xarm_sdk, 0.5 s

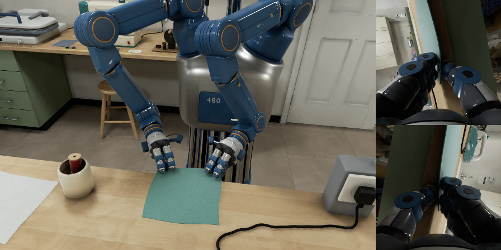R 428 -161 7, 82 47 -34, 30 17 94, 0, tips 0 -12 117, 15 10 120, -15 11 121. L 421 -10 7, 81 -47 -34, -29 17 -94, 0, tips 0 10 117, 14 -9 120, -15 -11 121. Camera 1030 -7 569, -82 -12 -55, -15 99 1
right.set_servo_cartesian([428.4, -160.8, 6.6, 110.1, 0.1, 119.8])
right.set_gripper_position(0)
right.move_thumb(0.0, -11.6, 117.3)
right.move_index(15.4, 10.2, 120.1)
right.move_middle(-15.3, 10.8, 120.8)
left.set_servo_cartesian([420.6, -10.4, 7.4, -109.6, 0.0, -120.2])
left.set_gripper_position(0)
left.move_thumb(0.0, 10.3, 116.9)
left.move_index(14.5, -9.2, 120.1)
left.move_middle(-15.0, -11.4, 121.0)

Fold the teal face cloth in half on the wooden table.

right.set_servo_cartesian([431.3, -160.7, 34.5, 116.8, -4.0, 119.9])
right.move_thumb(0.0, 0.5, 109.7)
right.move_index(15.4, 1.5, 115.6)
right.move_middle(-15.2, 0.8, 116.2)
left.set_servo_cartesian([422.8, -12.3, 34.7, -116.9, -3.5, -119.9])
left.move_thumb(0.0, -1.0, 109.8)
left.move_index(14.8, -0.4, 115.5)
left.move_middle(-14.9, -0.7, 115.4)
